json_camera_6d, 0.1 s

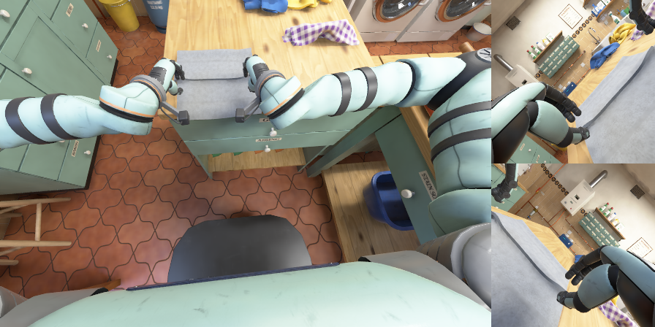R 9 -224 442, -16 -16 97, -21 -96 -19, 20, tips 12 23 104, 17 56 105, 3 56 105. L -174 -213 435, 3 -18 98, -9 98 18, 19, tips 12 -23 105, 18 -55 105, 3 -55 105. Base. Head -6 54. Camera 1219, 3 -34 -94
{"right": {"position": [0.009, -0.224, 0.442], "rotation": [-0.965, 0.234, -0.118, -0.209, -0.958, -0.194], "gripper": 0.020, "thumb": [0.012, 0.023, 0.104], "index": [0.017, 0.056, 0.105], "middle": [0.003, 0.056, 0.105]}, "left": {"position": [-0.174, -0.213, 0.435], "rotation": [0.996, 0.092, -0.009, -0.089, 0.980, 0.178], "gripper": 0.019, "thumb": [0.012, -0.023, 0.105], "index": [0.018, -0.055, 0.105], "middle": [0.003, -0.055, 0.105]}, "base": [0.000, 0.000, 0.000], "head": [-0.100, 0.949]}

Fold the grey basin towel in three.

{"right": {"position": [0.013, -0.213, 0.432], "rotation": [-0.955, 0.268, -0.126, -0.220, -0.928, -0.301], "gripper": 0.029, "thumb": [0.012, 0.017, 0.104], "index": [0.017, 0.061, 0.105], "middle": [0.003, 0.061, 0.105]}, "left": {"position": [-0.172, -0.199, 0.425], "rotation": [0.992, 0.126, -0.019, -0.115, 0.951, 0.288], "gripper": 0.026, "thumb": [0.012, -0.019, 0.105], "index": [0.018, -0.059, 0.105], "middle": [0.003, -0.059, 0.105]}, "base": [0.000, 0.000, 0.000], "head": [-0.100, 0.948]}
